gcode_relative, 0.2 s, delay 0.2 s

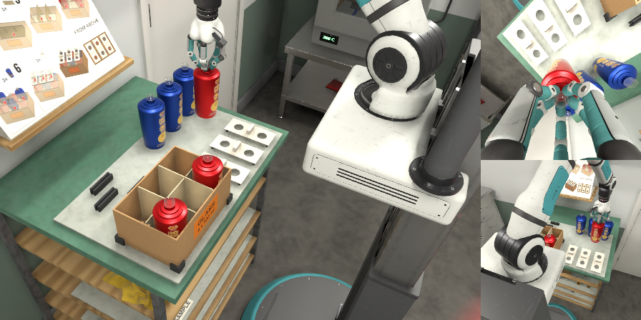R 598 -181 274, 0 -1 -100, 100 0 0, 18, tips 0 -17 146, 16 -5 146, 10 14 146, -10 14 146, -16 -5 147. Base. Camera 42 810 967, 28 -67 -69, -89 -44 6

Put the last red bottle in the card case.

G91 G1 X-8.8 Y44.1 Z17.3 A0.0 B0.0 C0.0 S21.4
